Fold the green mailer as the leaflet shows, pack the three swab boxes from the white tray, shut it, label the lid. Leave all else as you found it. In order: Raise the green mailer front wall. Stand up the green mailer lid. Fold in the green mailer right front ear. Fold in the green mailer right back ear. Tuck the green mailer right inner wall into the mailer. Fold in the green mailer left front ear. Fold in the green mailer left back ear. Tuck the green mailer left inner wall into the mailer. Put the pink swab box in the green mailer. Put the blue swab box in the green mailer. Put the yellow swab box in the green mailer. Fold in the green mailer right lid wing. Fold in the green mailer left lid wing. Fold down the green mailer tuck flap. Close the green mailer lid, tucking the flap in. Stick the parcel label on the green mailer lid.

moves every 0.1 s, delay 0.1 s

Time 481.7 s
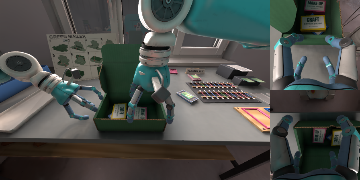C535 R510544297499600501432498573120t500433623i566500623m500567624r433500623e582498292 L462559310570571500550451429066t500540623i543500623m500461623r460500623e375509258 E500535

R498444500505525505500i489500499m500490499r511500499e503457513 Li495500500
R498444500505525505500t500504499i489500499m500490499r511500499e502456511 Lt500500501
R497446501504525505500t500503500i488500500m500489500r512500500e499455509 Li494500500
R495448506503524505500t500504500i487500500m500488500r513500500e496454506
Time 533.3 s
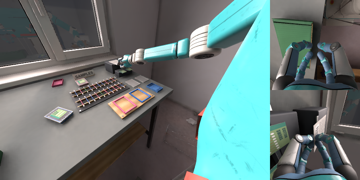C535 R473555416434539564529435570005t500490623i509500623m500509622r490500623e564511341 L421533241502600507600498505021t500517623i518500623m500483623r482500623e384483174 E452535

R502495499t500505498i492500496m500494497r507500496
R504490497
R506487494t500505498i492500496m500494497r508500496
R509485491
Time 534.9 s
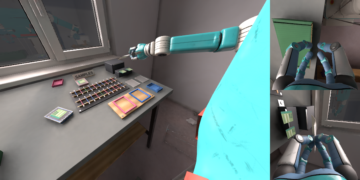C535 R495534396431531566533433566002t500492622i507500621m500507620r492500621e597503332 L421533241502600507600498505021t500517623i518500623m500483623r482500623e383483174 E452535

hold
hold
hold
R501499499
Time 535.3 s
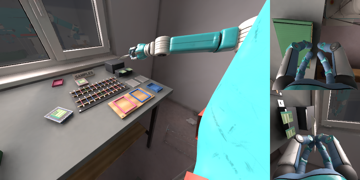C535 R495534396431531566533433566002t500492622i507500622m500508621r492500622e597504332 L421533241502600507600498505021t500517623i518500623m500483623r482500623e384483174 E452535

hold
hold
hold
E504500
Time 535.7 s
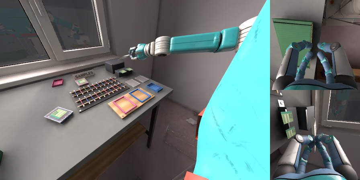C535 R495534396431531566533433566002t500492622i507500622m500508621r492500622e597504332 L421533241502600507600498505021t500517623i518500623m500483623r482500623e384483174 E452535

E522500
E553500
E586500
E613500
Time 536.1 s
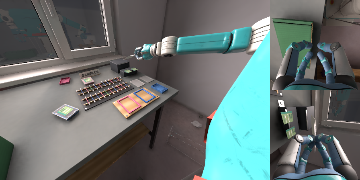C535 R509534396437531571539433563002t500492622i507500622m500508621r492500622e605504323 L422533248502600507600498496021t500517623i518500623m500483623r482500623e379483185 E457535

E625500
E622500
E602500
E570500
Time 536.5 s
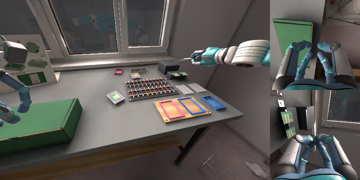C535 R590534371480531593565433536002t500492622i507500622m500508621r492500622e639504261 L442533283505600505585498448021t500517623i518500623m500483623r482500623e373483249 E486535

hold
hold
hold
hold
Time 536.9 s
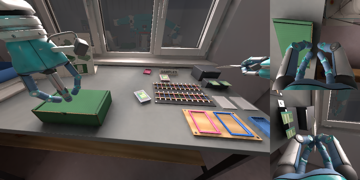C535 R621534346502531595571433520002t500492622i507500622m500508621r492500622e642504227 L456533296506600504571498429021t500517623i518500623m500483623r482500623e382483279 E500535

hold
hold
hold
B500500498
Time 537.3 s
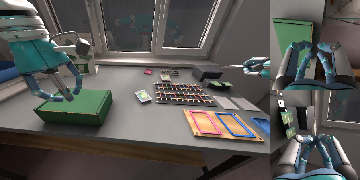C535 R622534345503531595572433520002t500492622i507500622m500508621r492500622e642504226 L457533296506600504570498429021t500517623i518500623m500483623r482500623e382483279 E500535

Ri493501496m501496498r505501498 B500500493
B500500484
B500500474
L501498498 B500499466
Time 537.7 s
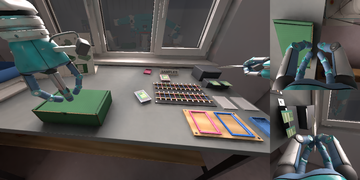C535 R622534345503531595572433520002t500492622i507500621m500508621r492500622e642504226 L457534296506600503570498429021t500517623i518500623m500483623r482500623e382482279 E500535

R501499498 B500498461
L501499501 B500497455
B500496449
B499495444
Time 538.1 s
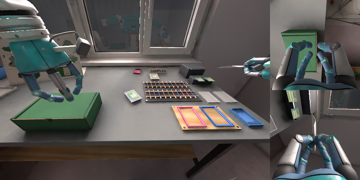C535 R622534345503531595572433520002t500492622i507500621m500508621r492500622e642504226 L457533296506600504570498429021t500517623i518500623m500483623r482500623e383483280 E500535

B499493440
R501498499 B500491433
B500489429
L501499500 B500487428
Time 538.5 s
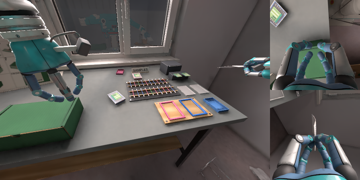C535 R622534345503531595572433520002t500492622i507500621m500508621r492500622e643504226 L457533296506600504570498429021t500517623i518500623m500483623r482500623e383483280 E500535

R500499500 B500485425
B501483422
B502481419
B503479418
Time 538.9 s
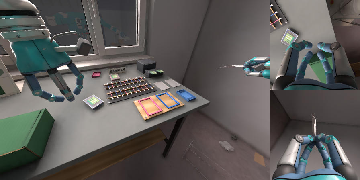C535 R622534345503531595572433520002t500492622i507500621m500508621r492500622e643503226 L457533296506600504570498429021t500517623i518500623m500483623r482500623e383483280 E500535

B504477421
R500499500 B504474425
B504472431
B503470434
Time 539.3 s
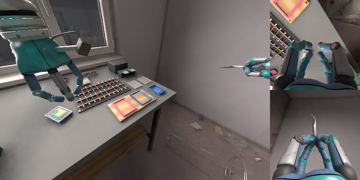C535 R622534345503531595572433520002t500492622i507500621m500508621r492500622e642504226 L457533296506600504570498429021t500517623i518500623m500483623r482500623e383483280 E500535

L500499500 B502468435
R500499500 B502466437
B502464439
B502462446
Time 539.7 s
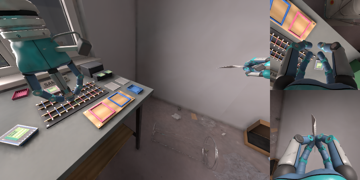C535 R622534345503531595572433520002t500492622i507500621m500508621r492500622e643503226 L457533296506600504570498429021t500517623i518500623m500483623r482500623e383483280 E500535

B502460458
R499498501 B501458465
B500456471
B500455475
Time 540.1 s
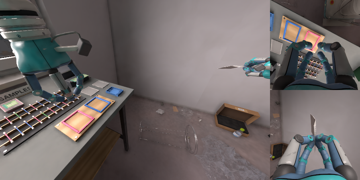C535 R622534345503531595572433520002t500492622i507500621m500508621r492500622e643503226 L457533296506600504570498429021t500517623i518500623m500483623r482500623e383483280 E500535

B499454475
Ri493501496m500495498r506501497 B499452484
R499498501 L499499499 B498451489
B498450494
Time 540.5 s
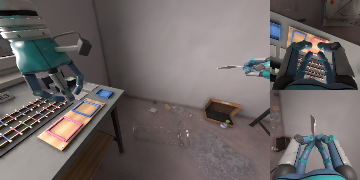C535 R622534345503531595572433520002t500492622i507500621m500508621r492500622e642503226 L457533296506600503570498429021t500517623i518500623m500483623r482500623e383483280 E500535

Ri493501496r505501497 B497450498
B493449505
R499498499 B484449509
B474452496
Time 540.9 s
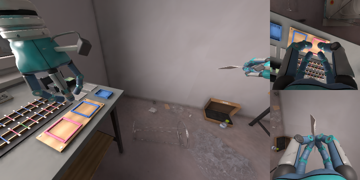C535 R622534345503531595572433520002t500492622i507500621m500507621r492500622e642504226 L457533296506600503570498429021t500517623i518500623m500483623r482500623e383483279 E500535

B466454499
L500498498 B458455508
B451457515
B444459519
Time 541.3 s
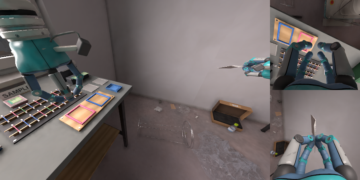C535 R622534345503531595572433520002t500492622i507500621m500507621r492500622e642504226 L457533296506600503570498429021t500517623i518500623m500483623r482500623e383483279 E500535

R500499500 L500499499 B438461524
B433463529
B430466532
L500499500500499500500 B428469533
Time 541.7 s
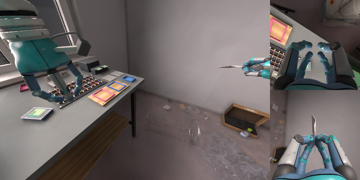C535 R622534345503531595572433520002t500492622i507500621m500507621r492500622e642504227 L457534296506600504570498429021t500517623i518500623m500483623r482500623e383483280 E500535

L500499500 B426471535
R499498499 L500498499 B428474534
B430477534
B433479533
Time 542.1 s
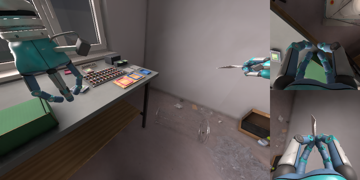C535 R621534345503531595572433520002t500492622i507500621m500507621r492500622e642504227 L457533296506600504571498430021t500517623i518500623m500483623r482500623e382483280 E500535

B436481531
B443485524
B450487519
B458488514
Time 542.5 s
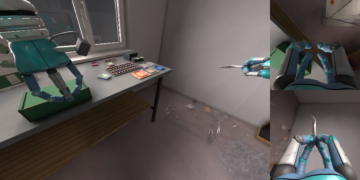C535 R621534345503531595572433520002t500492622i507500621m500507621r492500622e642504227 L457533296506600504571498430021t500517623i518500623m500483623r482500623e382483280 E500535

R501500500 B466489508
B474490501
B483491494
B493491487
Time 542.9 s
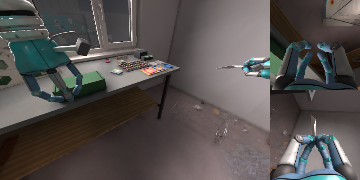C535 R621534345503531595572433520002t500492622i507500621m500507621r492500622e642504227 L457533296506600504571498430021t500517623i518500623m500483623r482500623e382483280 E500535

B503491491
B513491509
B522492534
R499499502 B530493560
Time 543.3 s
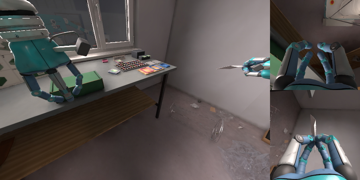C535 R621534345503531595572433520002t500492622i507500621m500507621r492500622e642504227 L457533296506600504571498430021t500517623i518500623m500483623r482500623e382483280 E500535

R498498502 L498500500 B538495579
R498499503 B544497591
R499500503500499500500 B549500599
R499499501i493501497m500496498r504501498 B553503602
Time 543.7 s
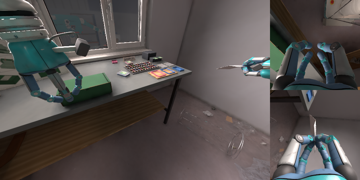C535 R621534345503531595572433520002t500492622i507500621m500507621r492500622e642504227 L457534296506600504571498430021t500517623i518500623m500483623r482500623e382483279 E500535

L499499500 B555506597
B554507589
B552509577
R500499498t501504498i494501496r504501498 B548512560
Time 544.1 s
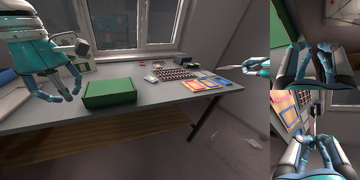C535 R621534346502531595571433520002t500492622i507500622m500508621r492500622e642504227 L456534296506600504571498430021t500517623i518500623m500483623r482500623e382483279 E500535

R500499499t501504498i494501496m500497498r503501498 B543513543
R501498498500501500500i494501496r503501498 B536514525
R502498498t501503498i494501497r503501498 L501498499 B527516513
R501498496t501504498i494501497m500496498r504501498 L501498499 B517517502
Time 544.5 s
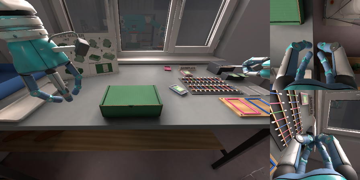C535 R621534345503531595571433520002t500492622i507500621m500508621r492500622e642504226 L457534296506600503571498430021t500517623i518500623m500483623r482500623e382483279 E500535

R501497496i493501496r504501498 B507518489
hold
hold
hold
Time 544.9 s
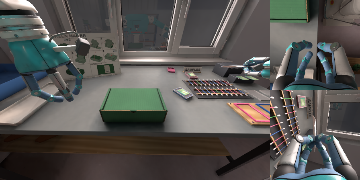C535 R621534345503531595572433520002t500492622i507500621m500508621r492500622e642504226 L457533296506600504571498429021t500517623i518500623m500483623r482500623e382483279 E500535

hold
hold
R500499499
hold
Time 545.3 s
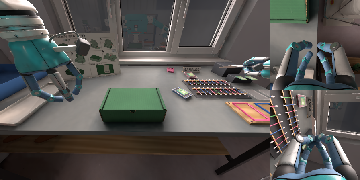C535 R621534345503531595572433520002t500492622i507500621m500508621r492500622e642504226 L457533296506600504571498430021t500517623i518500623m500483623r482500623e382483279 E500535

hold
R475498496 L510499517499500501500 B500500500
R451497492 L519498535498500502500
R442497491e486523508 L523498542498500502500
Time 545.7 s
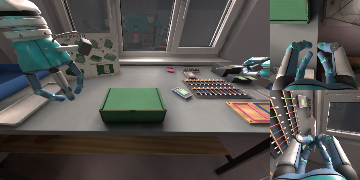C535 R617534344503531595571433520002t500492622i507500621m500508621r492500622e641506227 L459533299506600503571498430021t500517623i518500623m500483623r482500623e385483281 E500535

R443496491e483524512 L523498541498501502500
R442496490e479527514 L522498541499501502500
R442497490e475528516 L522499541499500502500
R443497491e471528518 L523499541498500502500
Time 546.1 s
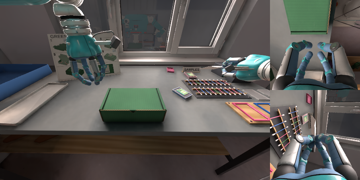C535 R592533340503531595572433520002t500492622i507500621m500508621r492500622e634517231 L468533318503600499570498429021t500517623i518500623m500483623r482500623e400482290 E500535

R443497491e467528519 L521498537499500502500
R444497490e464527518 L512498523
R446497488e463524516 L503498507
R446498486e461523513
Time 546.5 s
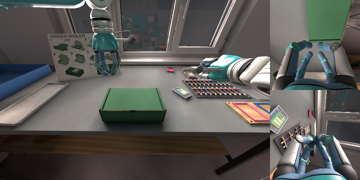C535 R566532336503531595572433520002t500492622i507500621m500508621r492500622e619529239 L477533332500600497571498429021t500517623i518500623m500483623r482500623e415481296 E500535

R447499485501499500500t501504497i493501496r504501498e460521510 L500499499500500500500
R449501483502499500500t501504497i493501496r504501498e460518506
R450502481i493501496r504501498e460516503
R451502478502499500500t501504498i493501496r504501498e461514500
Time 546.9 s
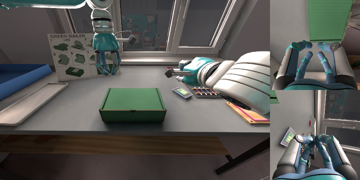C535 R543532329502530596571433519002t500492621i507500621m500508621r492500622e602538244 L477533333500600497571498429021t500517623i518500623m500483623r482500623e415481296 E500535

R452503477502499500500t501504498i493501496r504501498e462512497
R453504477502499500500t501504498i493501496r504501498e462510496 L500498499
R453504477502499500500t501504498i493501496r504501498e463508495
R454504477502499500500t501504498i493501496r504501498e463506495
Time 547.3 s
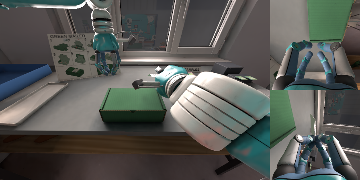C535 R522534320501527596571432518002t500492621i507500621m500508621r492500622e584544243 L477533333500600497571498429021t500517623i518500623m500483623r482500623e415481296 E500535

R457504479502499500500t501504498i493501496r504501499e465504495
R474502487t501504498i493501496r504501499e479502497
R491499495i493501496r504501498
Ri493501496r504501498
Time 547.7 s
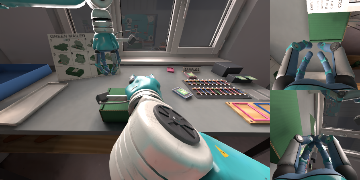C535 R505535312500524597571431517002t500492622i507500621m500508621r492500622e571546241 L477533333500600497571498429021t500517623i518500623m500483623r482500623e415481296 E500535

Ri493501496r504501498
Ri493501496r504501498
R500499499501500500500i493501496r504501498
R500504499i493501496r504501498 L508502499
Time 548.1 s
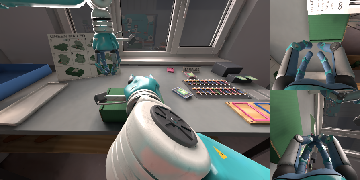C535 R505535311500524597571431517002t500492622i507500621m500508621r492500622e571546241 L477533333500600497571498429021t500517623i518500623m500483623r482500623e415480296 E500535

R498512498502502500500i493501496r504501498 L521507498501501500500
R498517498502503500500i493501496r504501498 L531510497
R498517498500502500500i493501496r504501498 L534510496502501500500
R499515497498501500500i493501496r504501498 L533510496502501500500
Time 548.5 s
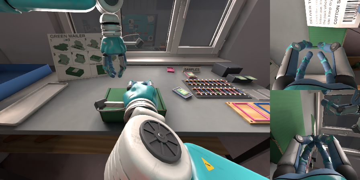C535 R504540311503522598571431514002t500492622i507500621m500508621r492500622e570546239 L485536332500600497570498429021t500517623i518500623m500483623r482500623e422482297 E500535

R500514497496500500500i493501496r504501498 L533511496501502500500
R500512496493500500500i493501496r504501498e499500498 L529513496
R500510495490500500500i493501496r504501498 L523516494501501500500
R499506495491500501500i493501496r504501498 L516519493
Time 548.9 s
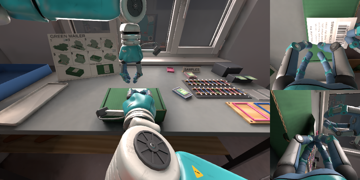C535 R504547310503528596571432517002t500492622i507500621m500508621r492500622e570547237 L499541331500600499568499427021t500517623i518500623m500483623r482500623e435485297 E500535

Ri493501496r504501498 L510521493
R500500498499500500500i493501496r504501498 L505519495
R500499499i493501496r504501498 L502515497
Ri493501496r504501498 L500512498
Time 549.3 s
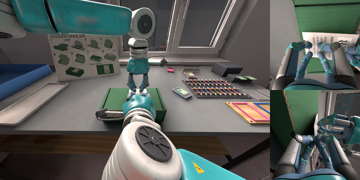C535 R504549309503536593572434523002t500492622i507500621m500508621r492500622e569547236 L504551328500600500568500427021t500517623i518500623m500483623r482500623e440490295 E500535

Ri493501496r504501498 L500511499e501503499
Rt501505497i493501496m500495497r505502497 L499511499t500502501
Ri493501496r505501497 Lt500503502i501500501m500498501
Ri491501495m500494496r506502496 Lt500504502i501500502m500498502
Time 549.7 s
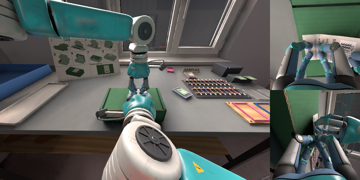C535 R504549309503536593572434523002t500492622i507500621m500508621r492500622e569547237 L505553329500600500568500427018t500515622i517500622m500484622r483500622e441491295 E500535

Rt501506497i490502495m500493496r508502496 L498510498m500497502
Rt501507496i490502494m500492495r509502495 Lt500505503i502500502r498500502
Rt500503498i495501497m500496498r504501498 Lt500506503
R500497500t500499500i501500500m500500501r499500500 Lm500496503r497500502
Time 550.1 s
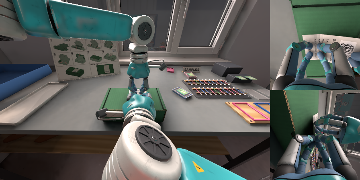C535 R504549309503536593572434523002t500492622i507500621m500508621r492500622e569547237 L505553329501600501568500427018t500515622i516500622m500484622r484500622e441491295 E500535

Rt500498500i502500500m500502500r498500500 Lt500507503i503500503
R500497499t500497500i503500500m500503500r497500500 Lm500495503
R500496499t500496500i504500499m500504499r495500500 Lt500508503r496500502
Rt500495500i504500500m500502500 Li504500503m500494503
